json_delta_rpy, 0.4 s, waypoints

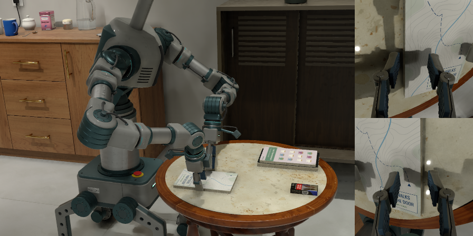R 425 -229 495, 0 38 -93, 3 -93 -38, 40. L 420 -98 497, 2 -37 -93, 4 -93 37, 40. Base. Camera 873 -1620 1246, -33 88 -33, 94 33 -5

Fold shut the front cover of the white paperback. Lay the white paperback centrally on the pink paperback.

{"right": {"position": {"x": 0.2, "y": 1.3, "z": -17.3}, "rotation": {"roll": -0.1, "pitch": -0.1, "yaw": -0.1}}, "left": {"position": {"x": 0.2, "y": -1.2, "z": -17.1}, "rotation": {"roll": -0.1, "pitch": -0.1, "yaw": 0.0}}, "base": {"forward": 0.1, "left": 0.0, "turn_left": 0.0}}
